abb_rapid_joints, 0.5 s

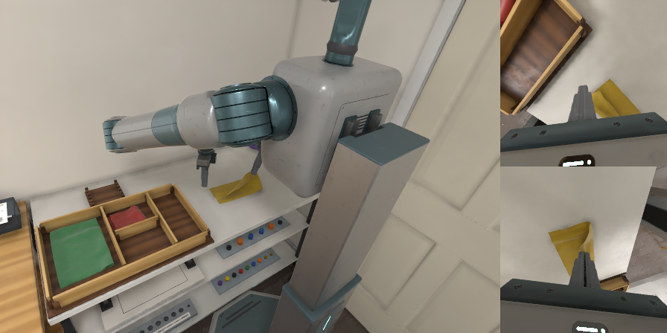R joints 68 49 -111 99 98 -39 -28, 486 -204 83, -12 46 -88, -90 33 29, 2. L joints 63 23 -98 99 62 -77 -49, 510 56 92, 0 0 -100, 76 -65 0, 0. Torso joints 929. Base. Camera -319 550 855, 62 -56 -56, -60 -79 12
T_ROB_R: MoveAbsJ [68.3,49.0,-111.5,98.8,97.8,-39.3,-28.0], vmax, fine, tool0;
T_ROB_R: g_MoveTo 1.8;
T_ROB_L: MoveAbsJ [62.9,22.7,-98.1,99.2,61.6,-76.6,-48.5], vmax, fine, tool0;
T_ROB_L: g_MoveTo 0.0;
Set_torso [929.0];
Set_base [0.0,0.0,0.0];

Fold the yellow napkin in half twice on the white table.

T_ROB_R: MoveAbsJ [63.5,44.7,-105.3,82.1,116.5,-49.4,-36.9], vmax, fine, tool0;
T_ROB_R: g_MoveTo 0.0;
